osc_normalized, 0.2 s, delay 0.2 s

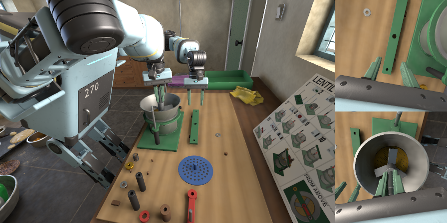R 385 3 978, 0 0 -100, -94 -34 0, 11. L 532 109 903, 0 -26 -97, -100 0 -1, 48. Base. Camera 555 -554 1265, -21 83 -52, 98 20 -9

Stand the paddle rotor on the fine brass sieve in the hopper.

[0.000, 0.000, -0.071, 0.000, 0.000, 0.000, 1.00, 0.000, 0.000, 0.000, 0.000, 0.000, 0.000, 0.13, 0.000, 0.000, 0.000]
